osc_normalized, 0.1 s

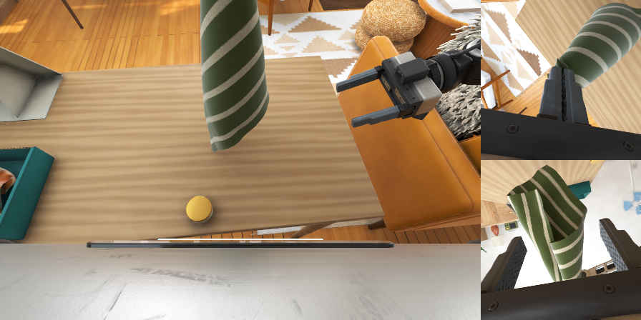R 392 -218 202, -11 92 -37, -99 -11 1, 81. L 387 10 468, 36 -31 -88, -52 72 -46, 2. Base. Head 0 63. Camera 103 0 521, 45 0 -89, 0 -100 0

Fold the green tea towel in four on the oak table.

[0.000, 0.005, 0.004, 0.014, 0.001, 0.000, -0.53, 0.000, 0.000, 0.000, 0.009, -0.022, -0.044, 1.00, 0.000, 0.000, 0.000, 0.000, 0.000]
